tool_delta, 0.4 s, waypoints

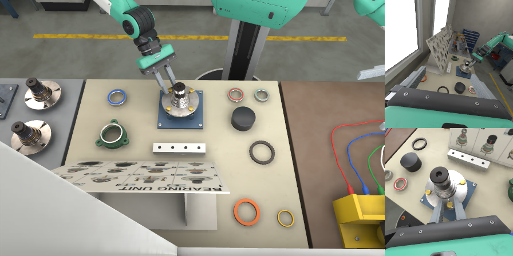R -70 637 477, 39 78 -49, -79 1 -61, 25. L 372 410 280, -97 24 -7, -8 -3 100, 110. Camera 717, 0 89 46, 100 0 0

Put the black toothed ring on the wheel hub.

R567488512497499504575 L500500500500500500500
